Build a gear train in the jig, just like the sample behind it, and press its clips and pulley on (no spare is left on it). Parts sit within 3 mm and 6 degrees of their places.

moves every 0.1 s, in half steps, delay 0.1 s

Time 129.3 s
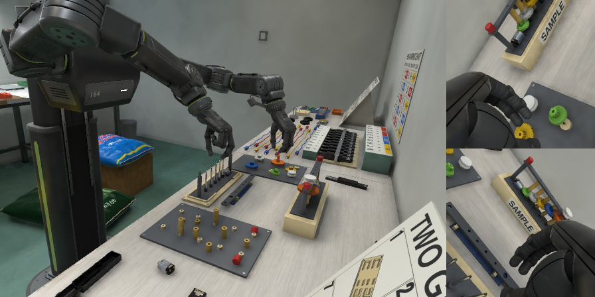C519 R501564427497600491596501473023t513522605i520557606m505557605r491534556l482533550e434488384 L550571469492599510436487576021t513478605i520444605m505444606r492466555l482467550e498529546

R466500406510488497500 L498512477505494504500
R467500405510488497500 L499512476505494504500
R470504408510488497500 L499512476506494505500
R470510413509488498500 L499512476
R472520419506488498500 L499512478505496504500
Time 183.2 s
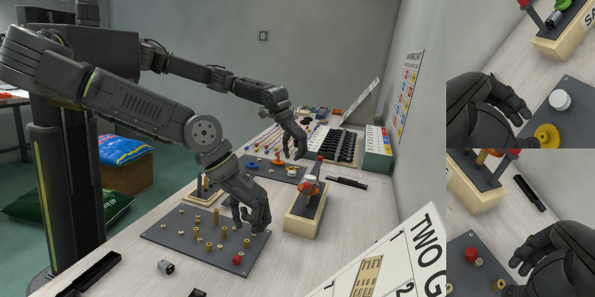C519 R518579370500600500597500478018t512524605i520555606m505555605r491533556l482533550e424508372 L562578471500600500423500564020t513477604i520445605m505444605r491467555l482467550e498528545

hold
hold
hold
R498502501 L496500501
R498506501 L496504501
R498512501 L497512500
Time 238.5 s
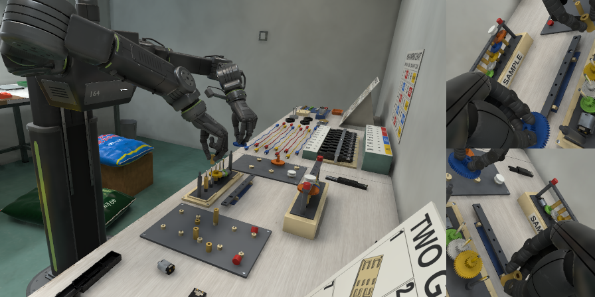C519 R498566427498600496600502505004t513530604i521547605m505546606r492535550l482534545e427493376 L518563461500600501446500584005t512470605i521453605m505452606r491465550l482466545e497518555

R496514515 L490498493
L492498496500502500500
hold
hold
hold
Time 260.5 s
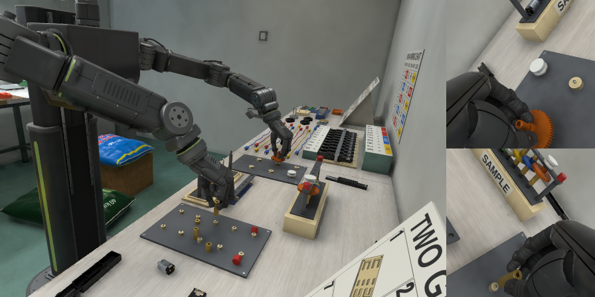C519 R502578388500600500600500491005t513530605i520549605m506547605r492534551l482533546e414502366 L553581482500600500429500571006t513470605i520451605m505453606r492465550l482466546e495524560

hold
hold
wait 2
L497496500
R497498500 L496492498
R496496501 L491486494
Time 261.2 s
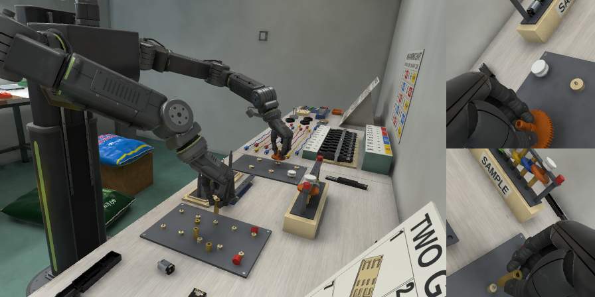C519 R502577388500600500600500491005t513530605i520549605m506547605r492534551l482533546e414502366 L554580482500600500429500571006t513470605i520451605m505453606r492465550l482466546e495523560

R496492501 L487478492500502500500
R493488500500498500500 L482470489
R493486500 L478462487
R491484502500496500500 L473456483500504500500
R490482503 L469450478
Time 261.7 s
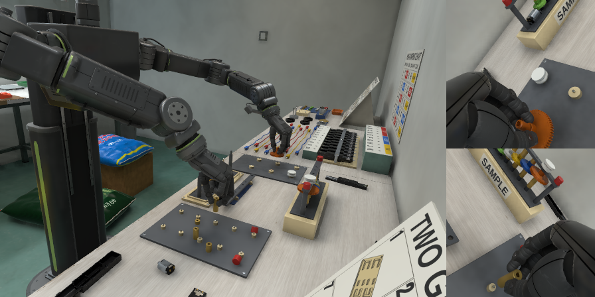C519 R502575388500600500600500492005t513530605i520549605m506547605r492534551l482533546e413501366 L551576481500600500430500571006t513470605i520451605m505453606r492465550l482466546e495522560

R487480502500496500500 L463446473500504500500
R487478502500496500500 L458448466500504500500
R487478502500496500500 L452456458500506500500
R488476504500496500500 L446468450t499493498r500500499
R485476503500494500500e490484500 L440482445500506500500e513492471
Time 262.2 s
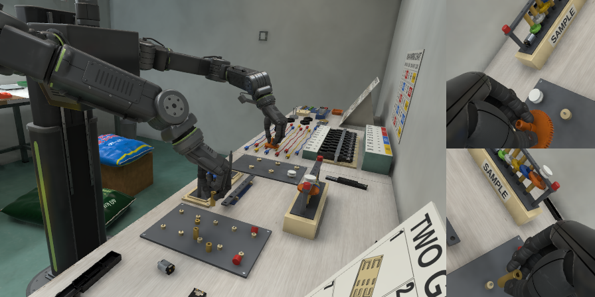C519 R500572388500600500600500494005t513530605i520549605m506547605r492534551l482533546e411499365 L545567475501600500432500573006t513470605i520451605m505453606r492465550l482466546e495519560

R485476503 L436488440
R484478502500494500500 L435492439500504500500
R482480503500494500500 L435496439501504502500
R482482503500494500500 L434496437500506500500
R481484504500494500500 L433498435500506500500
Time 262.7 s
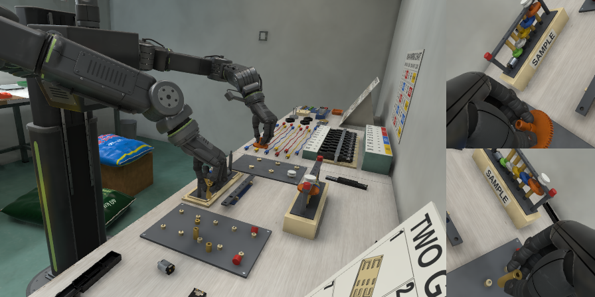C519 R497568388500600500600500498005t513530605i520549605m506547605r492534551l482533546e408496364 L534565464501600500434500575006t512470605i520451605m505453606r492465549l482466545e498519555

R481484504500494500500 L434498434
R479486505500494500500 L436496433500504500500
R478488507501494502500 L437496435500504500500
R476490508501494502500 L437494435500506500500
R476492508500492500500 L435496436e508500437
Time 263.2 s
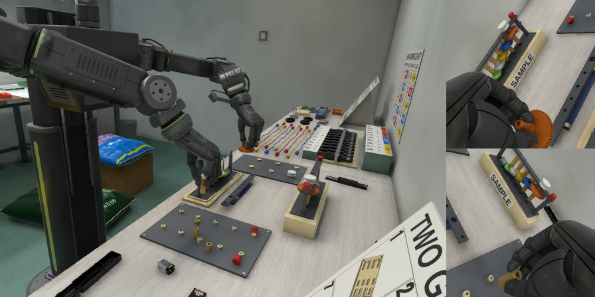C519 R494565389500600500600500502005t513530605i520549605m506547605r492534551l482533546e404495363 L522564451501600501436500577006t512470605i520451605m505453606r492465549l482466545e500520545

R474492509500492500500 L435496436498506501500
R474494509500492500500 L435500439
R474494509500492500500 L435502439500504500500
R474494509500492500500 L435502441
R476494508500492500500 L435502441
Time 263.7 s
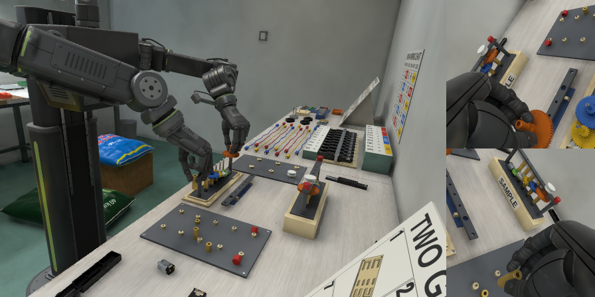C519 R489564390500600500600500507005t513530605i520549605m506547605r492534551l482533546e400495362 L510564439500600500439500579006t512470605i520451605m505453606r492465549l482466545e501521533

R476494508t500506498i499497499m500499500l500501500 L439504443
R479494508500494500500 L444506447498502501500e495492439
R482494509 L454508457e496482448
R483494507500494500500 L462512466e496482458
R485496506 L473518477
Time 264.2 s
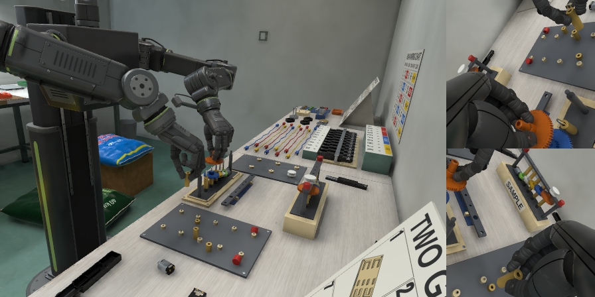C519 R485563391500600500599500511005t512531604i520549605m506548606r492534551l482534546e397495361 L499565427500600501439500580006t512470605i520451605m505453606r492465549l482466545e501521521

R486496505 L481518484
L488518491
R492496503500498500500 L492512496
hold
L497502500
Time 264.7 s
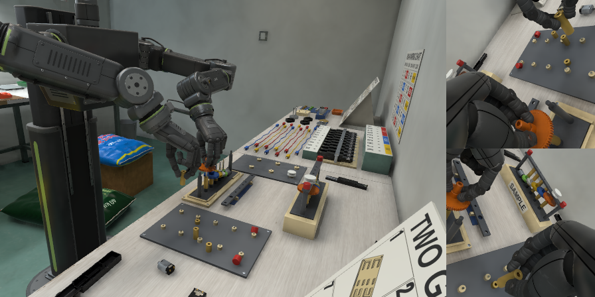C519 R483563392500600500599500513005t512531604i520549605m506548606r492534551l482534546e395495360 L495569424500600500440500580006t512470605i520451605m505453606r492465549l482466545e500521516

L498500501
Rt500505499m500497499
hold
hold
hold
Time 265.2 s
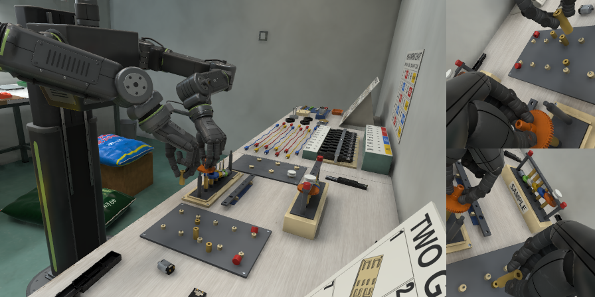C519 R483562392500600500599500514005t512530605i520549605m506547606r492534551l482534546e394495360 L495569423500600500440500580006t512470605i520451605m505453606r492465549l482466545e500521516

hold
R499500506 L501500504
hold
hold
R500498503
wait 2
Rt502505498 L498498504500500497500t501493498i500504499
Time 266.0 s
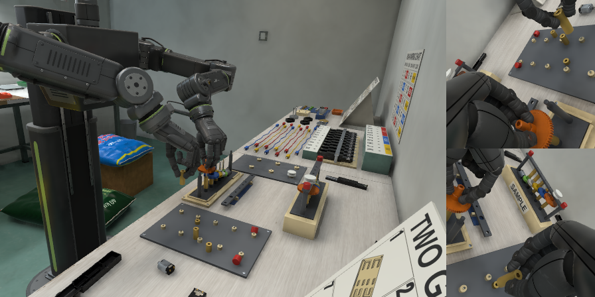C519 R483563392500600500599500514005t512531605i520549605m506547606r492534551l482534546e394495360 L495569424500600500440500580006t512470605i520451605m505453606r492465549l482466545e500521516

L497498502
L498498501499500496500
L498500501
L500502500
L498504501
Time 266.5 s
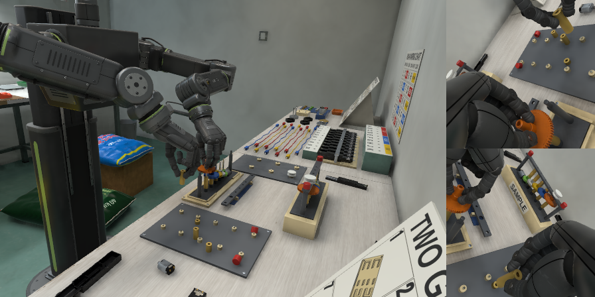C519 R483563392500600500599500514005t513530604i520549605m506547606r492534551l482534546e394495360 L495569424502600500440501580006t513470605i521451605m505453606r492465549l482466545e500521516

L498504501
L498506501
L500506503
Rt500505499 L500510503
L500498503
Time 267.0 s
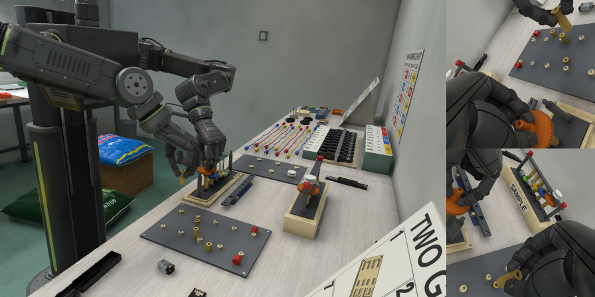C519 R483562392500600500599500514005t513530604i520549605m506547606r492534551l482534546e394495360 L495571423502600500440501580005t513470605i521451605m505454606r492465549l482466545e500522516

hold
hold
hold
hold
hold
hold
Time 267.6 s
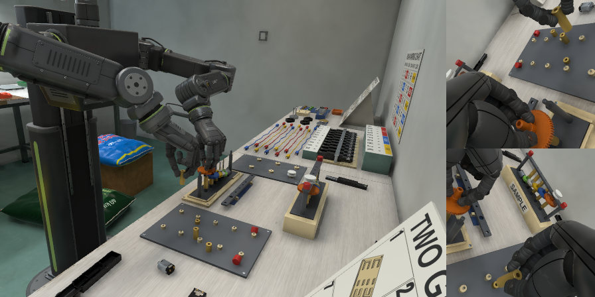C519 R483563392500600500599500514005t513530605i520549605m506547606r492534551l482534546e394495360 L495570423502600500440501580005t513470605i521451605m505454606r492465549l482466545e500522516

L500498503498500501500
L500498503496500505500
hold
L500502503
hold
L500504503
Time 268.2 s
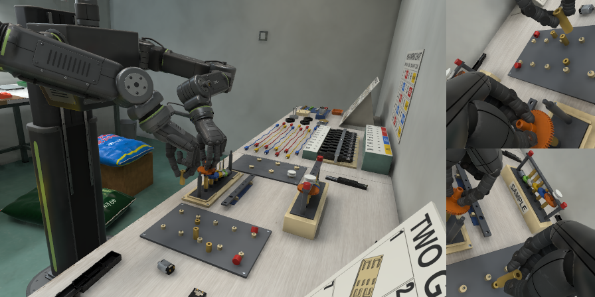C519 R483563392500600500599500514005t513530605i520549605m506547606r492534551l482534546e394495360 L495570424500600499440501580005t513470605i521451605m505454606r492465549l482466545e500523517

L500504503
L500506503
L500508503
L498510504
L498510504
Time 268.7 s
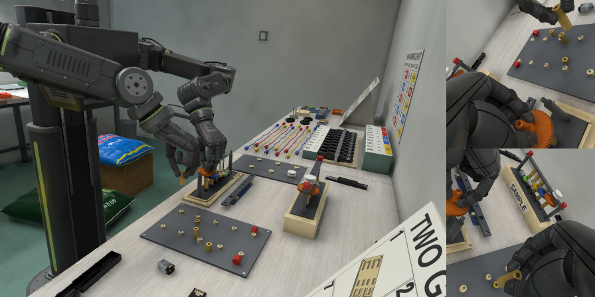C519 R483563392500600500599500514005t513530605i520549605m506547606r492534551l482534546e394495360 L495572424500600499440501580005t513470605i521451605m505454606r492465549l482466545e500523517

L498510504
L500510503
L500512503
hold
Lt502493499m500503499
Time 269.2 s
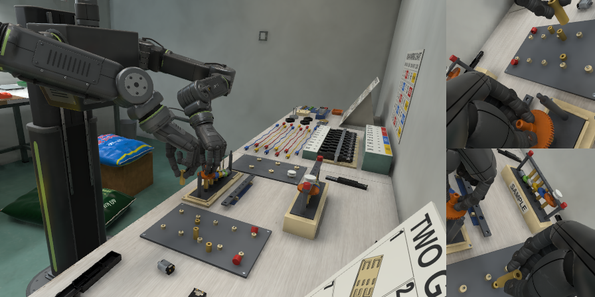C519 R483563392500600500599500514005t513530605i520549605m506547606r492534551l482534546e394495360 L495574424500600499440501580005t513470605i521451605m505454606r492465549l482466545e500525517

hold
hold
hold
L498500501
L498502501t500495498i499503499m500502499
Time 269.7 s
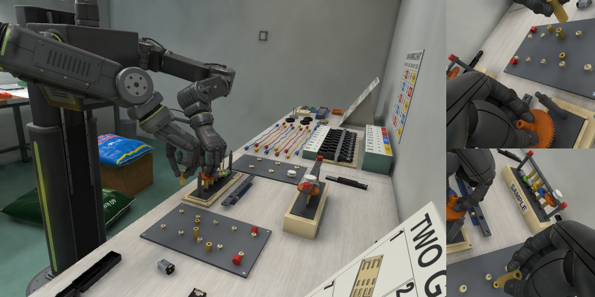C519 R483563392500600500599500514005t513530605i520549605m506547606r492534551l482534546e394495360 L495575424500600499440501580006t514470605i521451605m506454606r492465549l482466545e499525517

Lt500498500i500501500m500501500
Lt500501500i500499500m500499500
Lt500501500i500499500m500498500
Lt500502500i500498500m500497500
Lt500503500i500497500m500497500
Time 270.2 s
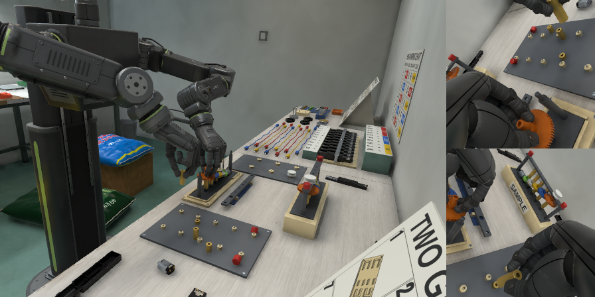C519 R483563392500600500599500514005t513530605i520549605m506547606r492534551l482534546e394495360 L495575424500600499440501580008t514472605i521450606m506453606r492465549l482466545e499525517

L497500502t500506500i500494500m500492500r500500501l500500501
Rt499505499 Lt499507499m500491500l500501502
Li499496500m500492500r500500502
Lt499504499l501501502
Lr500500502l501501502
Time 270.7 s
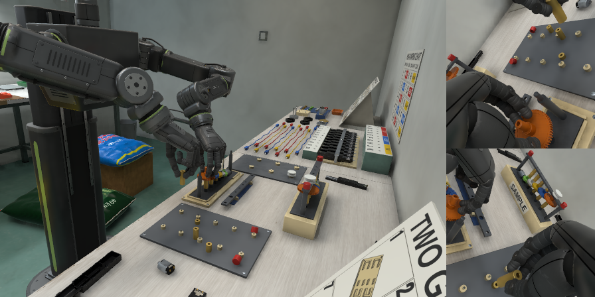C519 R483563392500600500599500514005t512530605i520548605m506547606r492534551l482534546e394495360 L495575424500600499440501580022t513478604i520444606m506443605r492465551l482467547e499525517

Lt499500500i500502500m499501500r500501504l501500503
Lt500495499i500503499m500502499l500500501
Lt500492499i500504499m500503499r500501500l500499499
Lr500500498l500500498
Ll501500498
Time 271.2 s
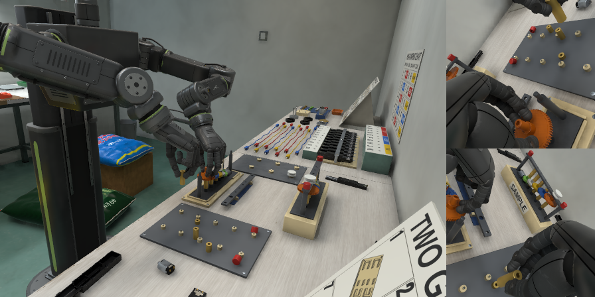C519 R483563392500600500599500514005t512530605i520548605m506547606r492534551l482534546e394495360 L495575424500600499440501580016t513474603i520447605m505444605r492466554l482467549e499525517

Lt500503501i500498501m500501501r500500502l500500502
Rt501506498 Li500498501m500500501r500500502l500500502
Rr500500499l500500499 L500494503t500504501
L500488503r500500501
L500478503
L500466503
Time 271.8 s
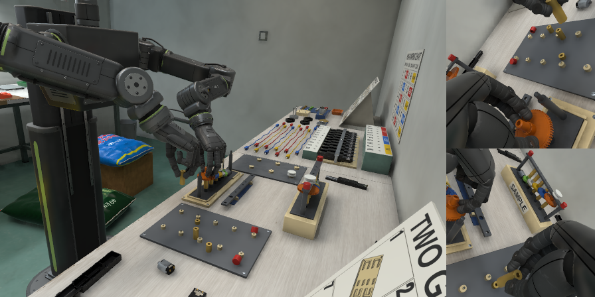C519 R483563392500600500599500514005t512530605i520548605m506547606r492534550l482534546e394495360 L495574424500600499440501580018t513475604i520445606m505445605r492466555l482467550e499525517

L501452504
L503444508
R499498506 L511448525500502500500e509468523
R503498510 L525460544e510472545
R507498520 L533476562500504500500e511478566
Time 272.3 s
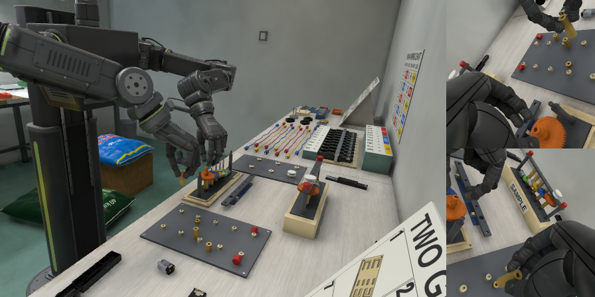C519 R483563392500600500599500514005t512530605i520548605m506547606r492534550l482534545e394495360 L495566425500600498440501580018t513476604i520445606m505445605r492466555l482467550e500521518

R513498531500502500500 L542486574
R515498541 L544494580501504502500
R518498551500504500500 L545496581501504502500
R522498563500504500500 L543498582
R525498571499504498500 L542498584502504499500
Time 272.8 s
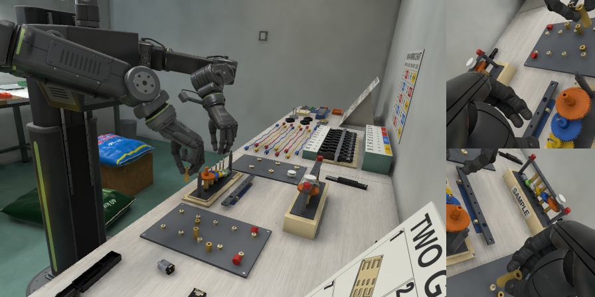C519 R485563397500600500599500513005t512530605i520548605m506547606r492534550l482534545e399495361 L503563437499600499442501581018t513476604i520445606m505445605r492466555l482467550e502518532

R527498574499504498500 L542498584502504499500
R528496576500506500500e568490525 L542496584502504499500
R528496576500506500500e569490529 L543496585502504499500
R530494577 L543496585502504499500
R531498576502504499500 L543498585500504500500
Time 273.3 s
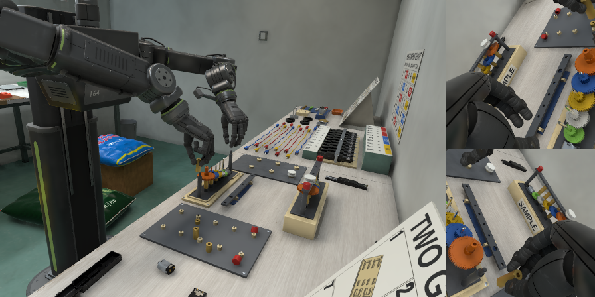C519 R491562411500600500600500509005t512531605i520548605m506547606r492534550l482534545e410493366 L511563453500600499444501583018t513476604i520445606m505445605r492466555l482467550e500517549

R530498575502504499500 L544496584500504500500
R530498575502506499500 L542496578500504500500e474486566
R528498576 L538496572
R528498579 L531498559502504499500
R528500579499502498500t502506498m499497498 L524498549
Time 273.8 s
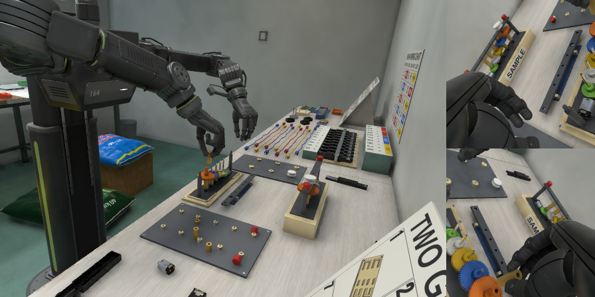C519 R497562425500600500600500506005t512531605i520549605m506547606r492534550l482534545e423493373 L520562469500600499446501584018t513476604i520445606m505445605r492466555l482467550e494515563

R528502579 L519500536
R528502576t501505499 L513500525
R527504570
R524506559m500499500 L502498506
R518512544
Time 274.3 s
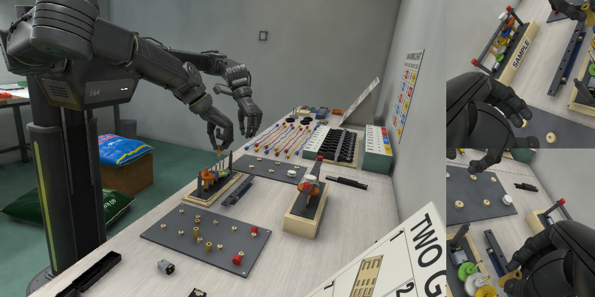C519 R503563440500600499600500505005t513530605i520549605m505546605r492534550l482534545e435494382 L524563476500600500447501585018t513476604i520445606m505445605r492466555l482467550e492514569

R513518531
R506518518
R503514510
R499508506
hold
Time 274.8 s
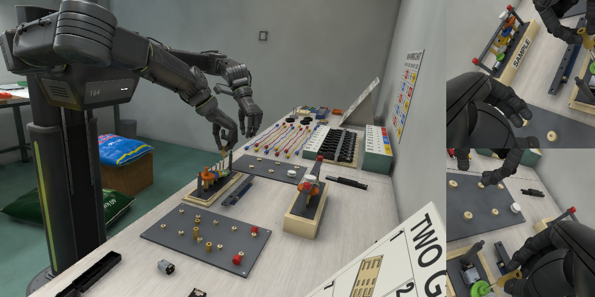C519 R505565447500600499600500505005t513531605i520549605m505547606r492534550l482534545e440496387 L524563476500600500447500585018t513476604i520445606m505445605r492466555l482467550e492514569

hold
R497500500
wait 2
Rt499505498r500500501l500500501
hold
R495498496 L495498496
